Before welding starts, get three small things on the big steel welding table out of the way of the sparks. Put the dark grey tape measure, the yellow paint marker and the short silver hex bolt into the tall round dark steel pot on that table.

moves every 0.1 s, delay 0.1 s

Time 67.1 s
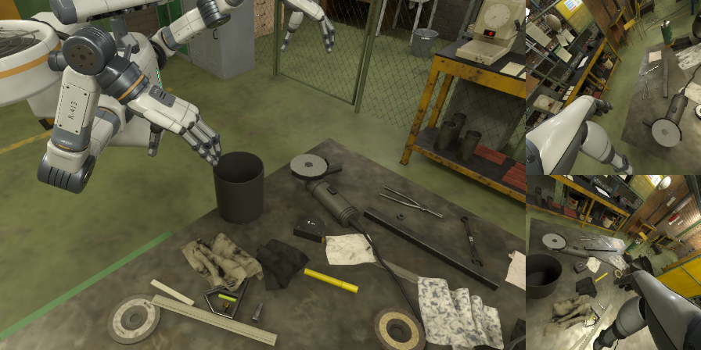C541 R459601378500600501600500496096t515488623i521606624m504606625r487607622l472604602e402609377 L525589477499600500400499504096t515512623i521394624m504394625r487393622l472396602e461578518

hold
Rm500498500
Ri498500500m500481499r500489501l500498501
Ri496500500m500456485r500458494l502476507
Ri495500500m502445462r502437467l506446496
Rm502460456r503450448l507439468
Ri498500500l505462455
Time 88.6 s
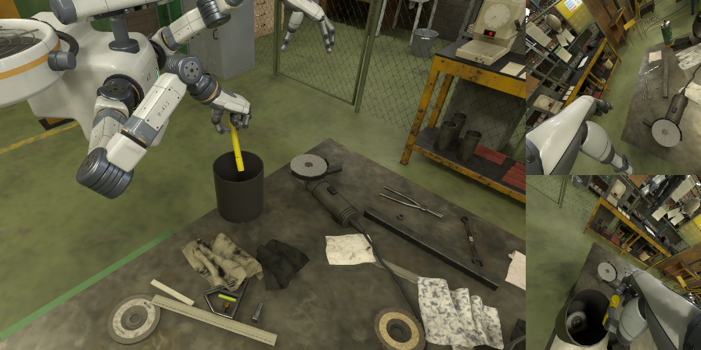C541 R477628434501600497588500547004t517533606i518559608m506545564r490543557l478541552e418614379 L525589477499600500400499504096t515512623i521394624m504394625r487393622l472396602e461578518

R500507500492500496500
R500517500494500497500
R500528500
R500534500
R500535500r500499501
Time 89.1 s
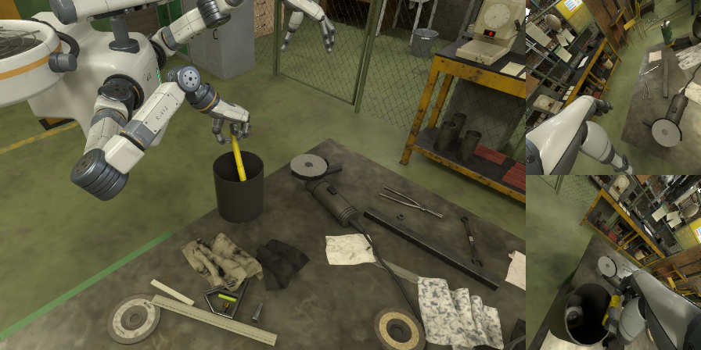C541 R478637434506599488588500547004t517533606i518559608m507544565r490543557l478541552e416615379 L525589477499600500400499504096t515512623i521394624m504394625r487393622l472396602e461578518

R500535500
R500534500t500503499i501495497r500500499
R500531500t500504498i501494496m500501499l501500499
R500529500t500505498
R500523500t500504498m500501499r500501499
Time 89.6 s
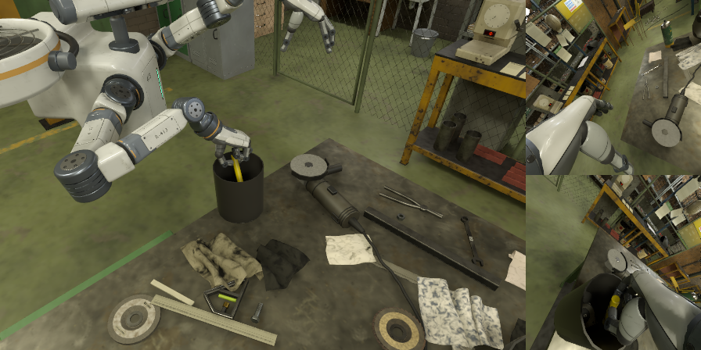C541 R478655434506599488588500547004t517533606i518559608m506545564r490542557l478541552e408614378 L525589477499600500400499504096t515512623i521394624m504394625r487393622l472396602e461578518

R500516500t500502499i501497498
R500509500t500501500i500499500r499500500
Rt500499500i500501500r500499500
Rt500496501i499503500
Rt500495500i500505499m500499501
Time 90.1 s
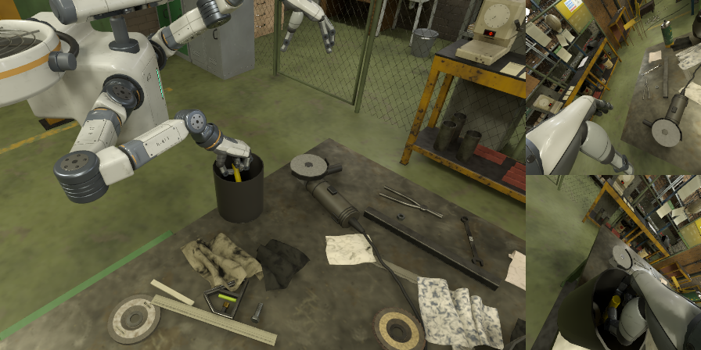C541 R478662434506599488588500547006t517532607i518560608m506545563r490542557l479541551e407615378 L525589477499600500400499504096t515512623i521394624m504394625r487393622l472396602e461578518

Rt500494501i499507499m500499505r500500503l500499501
Rt500497499i499505500m500498507r500499504l500498505
Rm500499507l500499504
Rt500501499m500500505r500499506l500499503
Rm500500504r500499505l500500502
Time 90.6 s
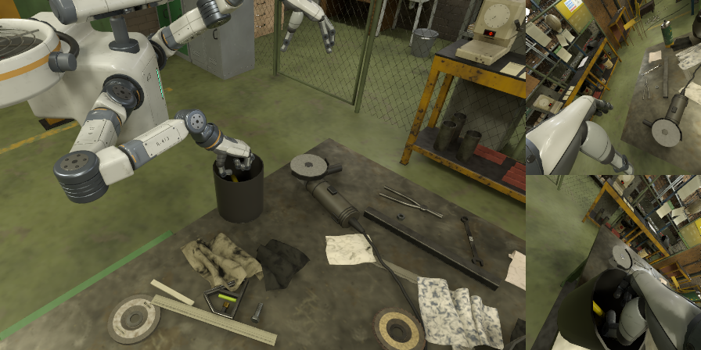C541 R478662434506599488588500547014t517527606i517567607m506543571r490541561l478540555e407615378 L525589477499600500400499504096t515512623i521394624m504394625r487393622l472396602e461578518

Rr500499504
Rl501500502
Rr500500501
R500498500l500500502
R500490500l500500502
R500480498500501500500
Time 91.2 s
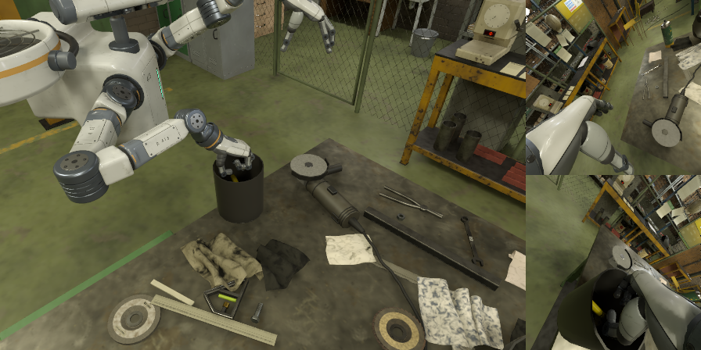C541 R478661434506599488588500547013t517527606i517567607m506543574r490540566l478539559e407615378 L525589477499600500400499504096t515512623i521394624m504394625r487393622l472396602e461578518

R502475488500504500500t500503499i500497499m500500499r500500499l501500500
R504476475501507500500t500500501i500500501m500501500r500500501
R506487461502509500500t500502500i500498500r500500499
R508500451502512500500t500499500i500500501m500500501r500500501
R508508448502513500500i500499500l500500501e477488502
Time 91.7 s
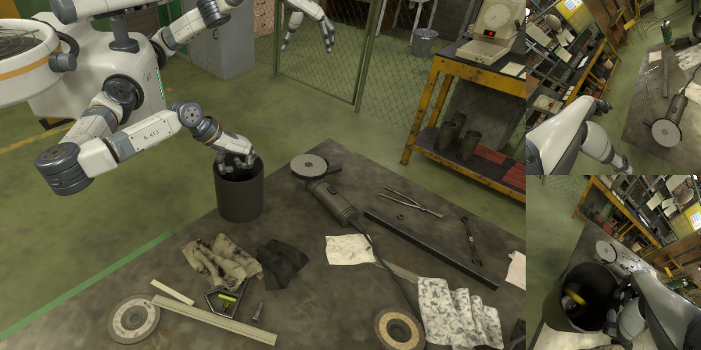C541 R480651421505599489593499536011t517529606i517566608m507544574r490540566l479539559e401610377 L525589477499600500400499504096t515512623i521394624m504394625r487393622l472396602e461578518

R508510447502514500500t500499500
R508510447502514500500
R508512447502513500500
R508514449502513500500r500500499
R508515449502513500500
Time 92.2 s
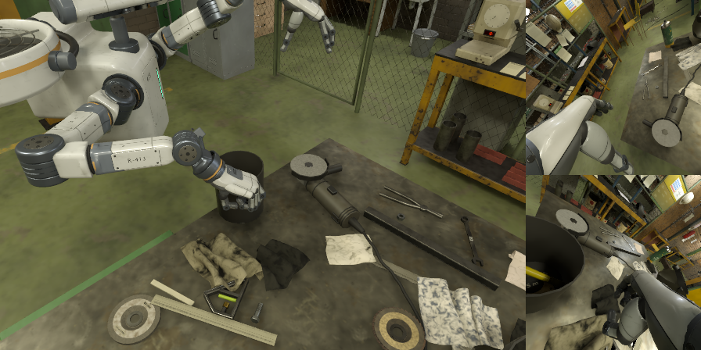C541 R484657392502600493599498511012t517528606i517565608m507543574r490540567l479539560e393605378 L525589477499600500400499504096t515512623i521394624m504394625r487393622l472396602e461578519

R508515449502513500500
R508516448502514500500
R508518449502514500500
R508521451502513500500
R508522455502512500500
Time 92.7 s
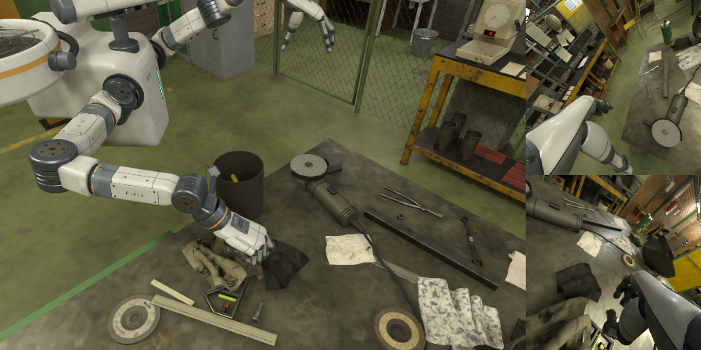C541 R488666364500600498599499485012t517528606i517565608m507543574r490540566l479539560e398608378 L525589477499600500400499504096t515512623i521394624m504394625r487393622l472396602e461578519

R506524459501512500500
R505523470501510500500
R503519484501507500500
R502511494
R501504498499501500500
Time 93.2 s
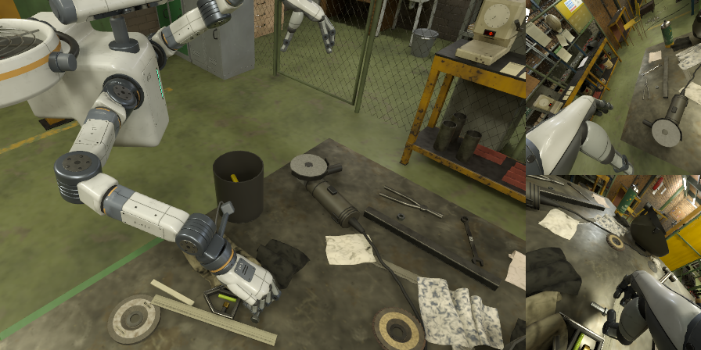C541 R491678347500600501595501468012t517528606i517565608m507543574r490540566l479539560e406615377 L525589477499600500400499504096t515512623i521394624m504394625r487393622l472396602e461578519

hold
hold
R501507501
R502515501
R503523501
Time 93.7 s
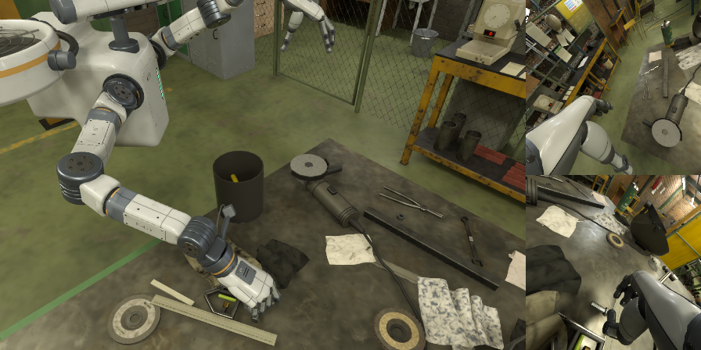C541 R491680348500600500595500468012t517528606i517565608m507543574r490540566l479539560e407616378 L525589477499600500400499504096t515512623i521394624m504394625r487393622l472396602e461578518

R502527500
R502527500
R501524500
R500517500
R499513500500501500500
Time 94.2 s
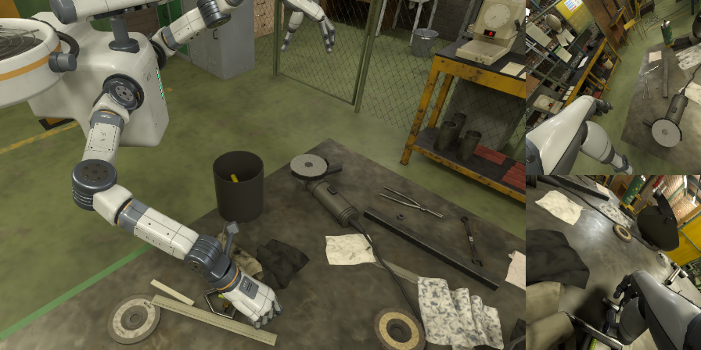C541 R492693348500600500595500468011t517528606i517565608m507543574r490540566l479539560e411621378 L525589477499600500400499504096t515512623i521394624m504394625r487393622l472396602e461578518

R499508500
R499504501500500500500
hold
Rt500504500i500495500
hold
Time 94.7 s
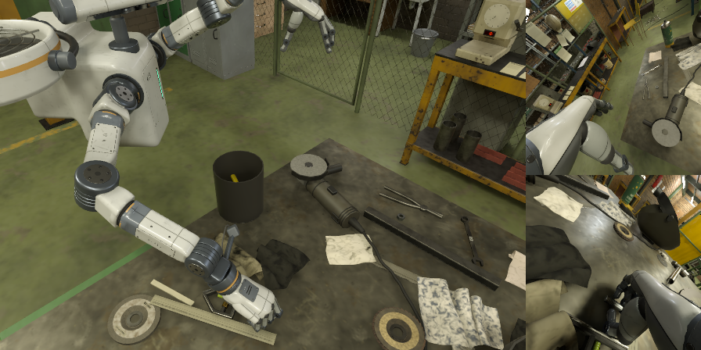C541 R492695348501600500594499467011t517528606i518565607m507543574r490540566l479539560e412622379 L525589477499600500400499504096t515512623i521394624m504394625r487393622l472396602e461578518

Rt500504500i500496500
R499503500i500496501
Rt500502501i500496501
Rt500502501i500496501
Rt500503500i500500501
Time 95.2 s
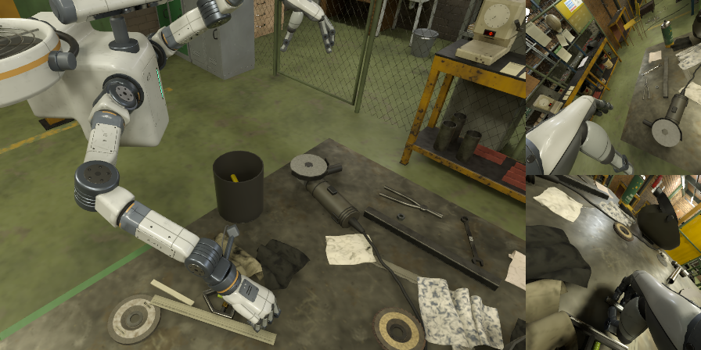C541 R493695347501600500594499467002t517533607i518558608m507543574r490540566l479539560e412622379 L525589477499600500400499504096t515512623i521394624m504394625r487393622l472396602e461578518

Rt500500499i500499499l500500499
Rt501502498i501496498m500500497r500500498l500500498
Rt501504497i501494497r500500497l501500497
Rm500500497r500500497
Rt501505498m500500497r500500497l501500497
Rt500505498i501495499m500500497r500500497
Rm500500497r500500497l500500498
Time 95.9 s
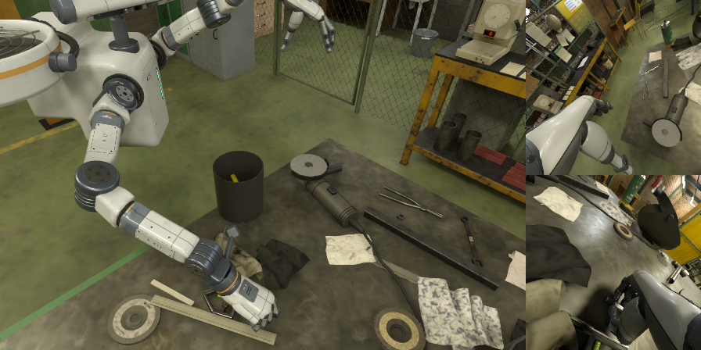C541 R492695347501600500594499467001t518534605i519557606m507543571r490540562l479539557e412622379 L525589477499600500400499504096t515512623i521394624m504394625r487393622l472396602e461578518

Rm500500497r500500497l500500498
R499501501
R499494502m500500497r500501497l500501498
R499484504
R499472508499500501500
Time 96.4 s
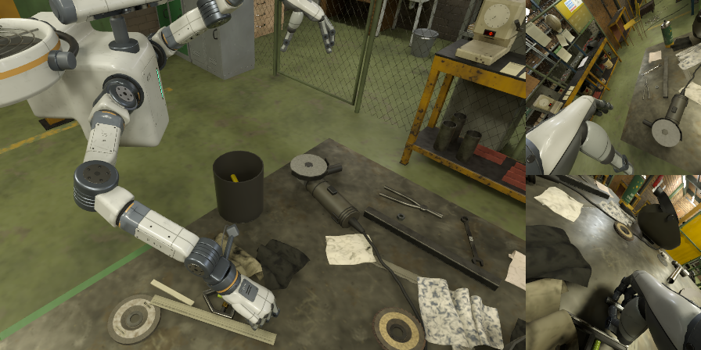C541 R492695348500600500595500467000t517535606i519557608m507543566r491540558l479540553e411622378 L525590477499600500400499504096t515512623i521394624m504394625r487393622l472396602e461578518

R498464514499500502500t501505498m500501498r499501499l500501499
R497461522499499503500
R495462530500499504500
R494465536500499504500i501495497m500501499r500502499l500501499
R494469541499499504500
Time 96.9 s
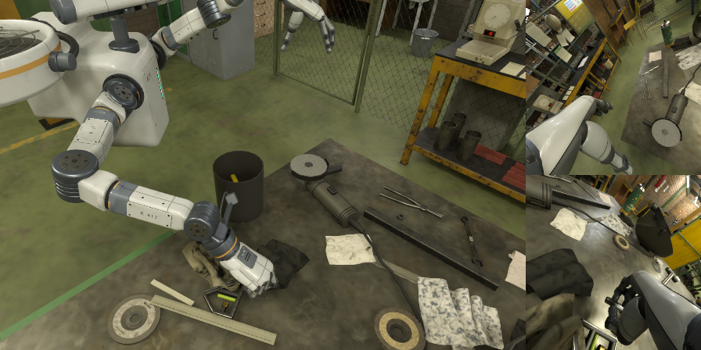C541 R490676357496600499595503468001t517535606i519557608m507544563r490541557l478541552e404613377 L525589477499600500400499504096t515512623i521394624m504394625r487393622l472396602e461578518

R493473543499500504500
R493476545500500504500
R493479546500499504500
R493481547500499504500
R492483548500499504500
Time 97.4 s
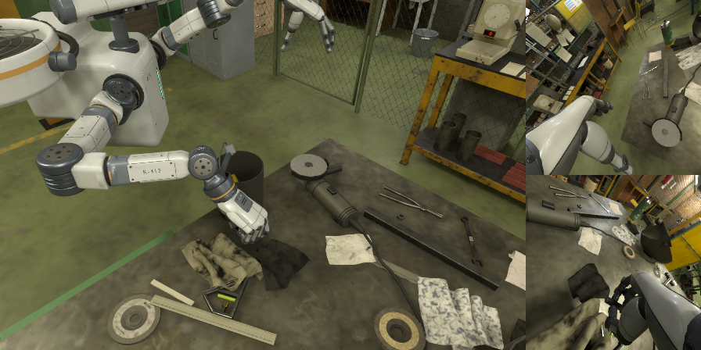C541 R486662381489599496595509469001t517535606i519557607m507545563r490543556l478542551e401610377 L525589477499600500400499504096t515512623i521394624m504394625r487393622l472396602e461578518

R492485549500499504500
R492486549500499504500
R493487551500499504500
R493489550500499504500e537513505
R492490550500499504500
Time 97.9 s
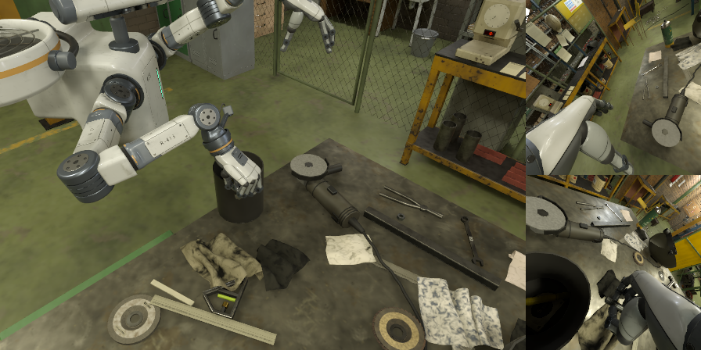C541 R482653407483598495594515470001t517535606i519557607m507545563r490543556l478542551e412616378 L525589477499600500400499504096t515512623i521394624m504394625r487393622l472396602e461578518

R492491549499499504500
R493493546500499504500e544503516
R495495535500500503500e533493514
R496496523500500502500e521491510
R498498512
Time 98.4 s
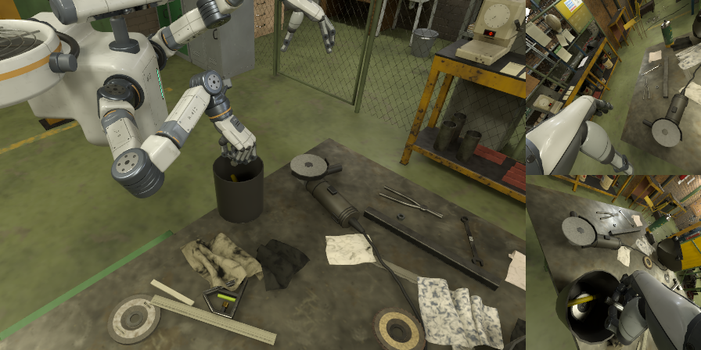C541 R477649431478597493594519471001t517535606i519557607m507545563r490543556l478542551e433618385 L525590477499600500400499504096t515512623i521394624m504394625r487393622l472396602e461578518

hold
hold
hold
R499508502e498498499
R499516503e497498499
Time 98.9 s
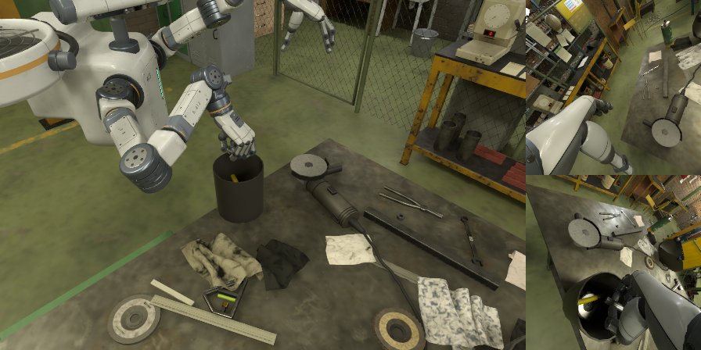C541 R477648434477597493593520471001t517535606i519557607m507545563r490543556l478542551e436617386 L525589477499600500400499504096t515512623i521394624m504394625r487393622l472396602e461578518

R500522502
R500528501
R500531500
R500530500
R500527500500500500500
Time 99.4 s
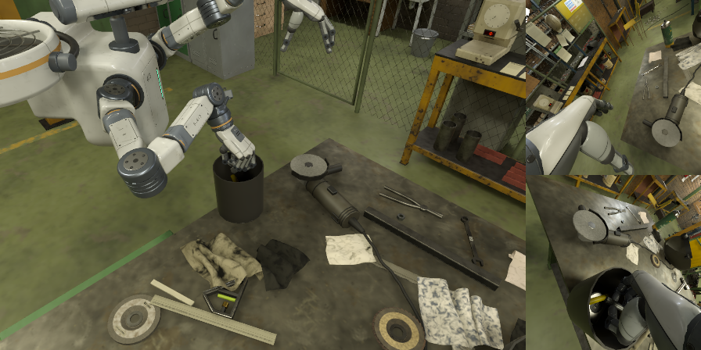C541 R477661435476597493593521471001t518535606i519557607m507545563r490543556l478542551e434620385 L525589477499600500400499504096t515512623i521394624m504394625r487393622l472396602e461578518

R500524500
R500520500
R500514500t501503499i500496498
R500507499t500501499i500498499
Rt500499500i500501500
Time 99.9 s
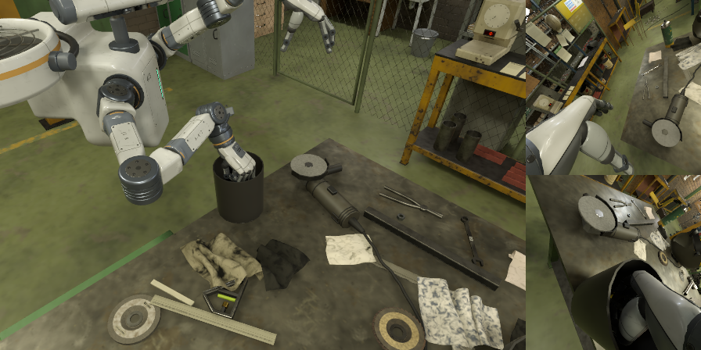C541 R476673435476597493593521471002t518535606i519557607m507545563r490543556l478542551e432624385 L525589477499600500400499504096t515512623i521394624m504394625r487393622l472396602e461578518

R500500500t500497500i500503500
Rt500495501i500505500
Rt499493500i499508500m500499505r500498504l501498502
Rt500496500i499506500m500498507r500499504l500499503
Rt500499500m500498507r500498507l501498506
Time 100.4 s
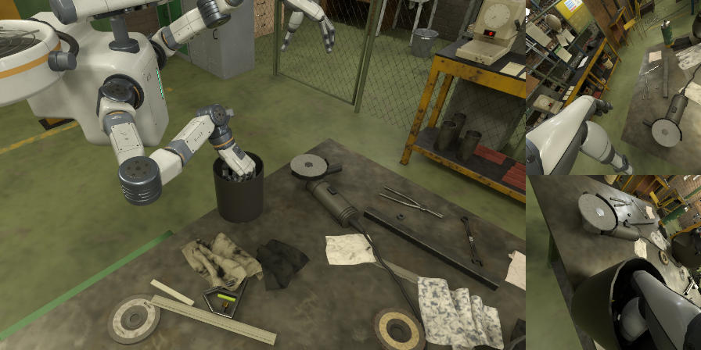C541 R476674435476597493593521471010t517529606i519563608m507545564r490542557l478542551e432624385 L525589477499600500400499504096t515512623i521394624m504394625r487393622l472396602e461578518

Rm500500506l500499503
Rm500500505r500500503l501498503
Rr500500502l500499503
Rr500500502
Rr500500502
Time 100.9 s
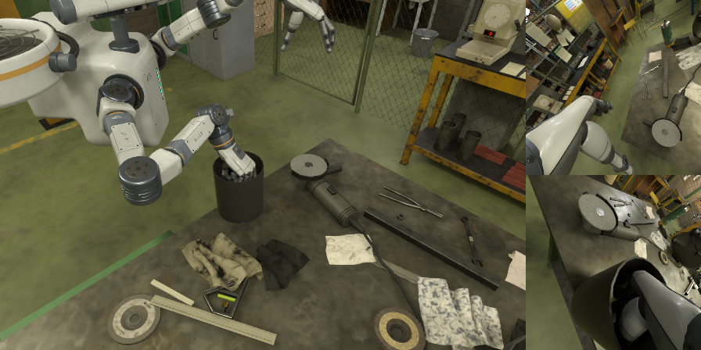C541 R476674435476597493593521471012t517528606i518566608m507543574r490541564l479539557e432624385 L525589477499600500400499504096t515512623i521394624m504394625r487393622l472396602e461578518

R500498500
R500490500r500500501
R500480500
R499468500
R500459500
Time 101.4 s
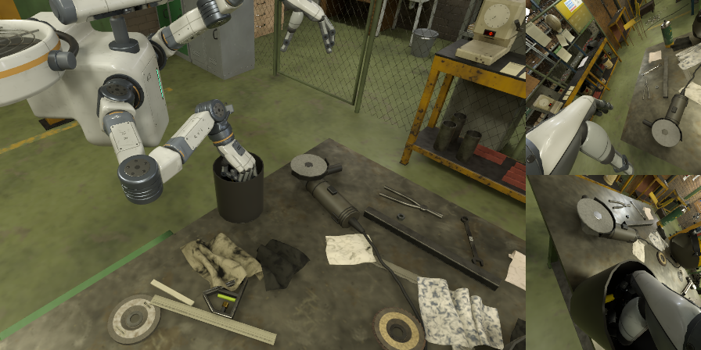C541 R476669435477597493593521471012t517528606i518566608m507543574r490541566l478539559e432623385 L525590477499600500400499504096t515512623i521394624m504394625r487393622l472396602e461578518

R500452499e508479502
R499451497t499494500i499506500e506472500
R499451487t498485505i497517507e494468498
R499457476t497483512i498517511e484477493
R498465466t497486511
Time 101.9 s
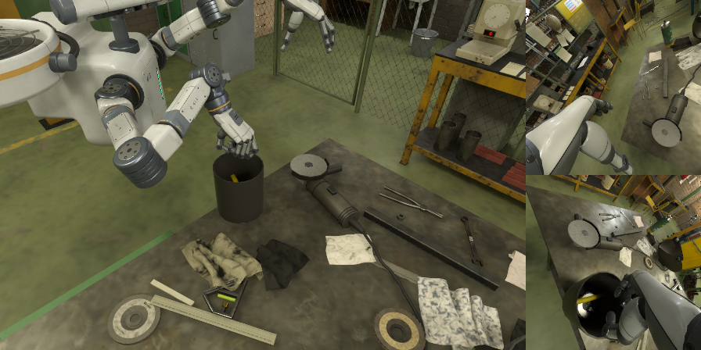C541 R476644433477597493593520471021t517522608i516573610m507543574r490541566l478539559e433611385 L525589477499600500400499504096t515512623i521394624m504394625r487393622l472396602e461578518

R498475463i500506505
R499483468
R499491478
R499496488t502499501
Rt501499500
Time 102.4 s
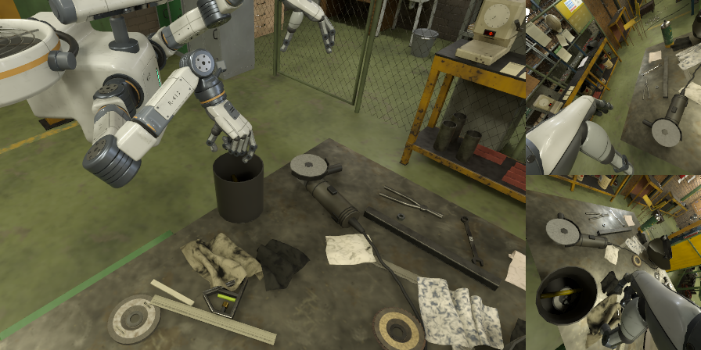C541 R476631416476597494593521471042t514508619i515587620m507543574r490541566l478539559e422608380 L525590477499600500400499504096t515512623i521394624m504394625r487393622l472396602e461578519

Rt501499500
hold
hold
hold
hold
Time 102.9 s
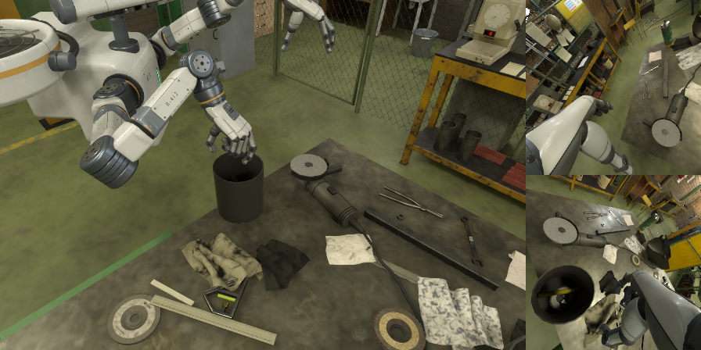C541 R475631415477597493593521471043t515507619i515587620m507543574r490541566l478539559e422608380 L525589477499600500400499504096t515512623i521394624m504394625r487393622l472396602e461578518

hold
hold
hold
hold
hold
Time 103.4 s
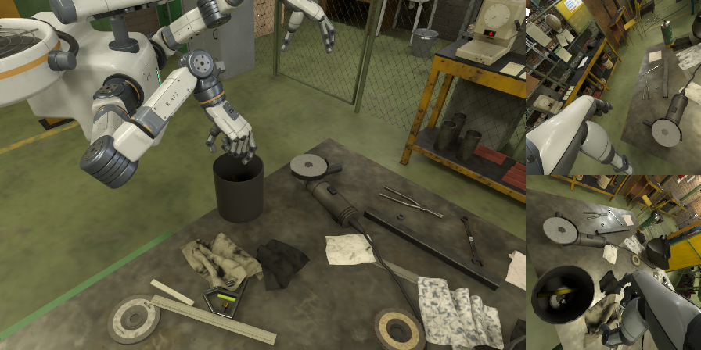C541 R475631415477597493593521471043t515507619i515587620m507543574r490541566l478539559e422608380 L525589477499600500400499504096t515512623i521394624m504394625r487393622l472396602e461578518

done
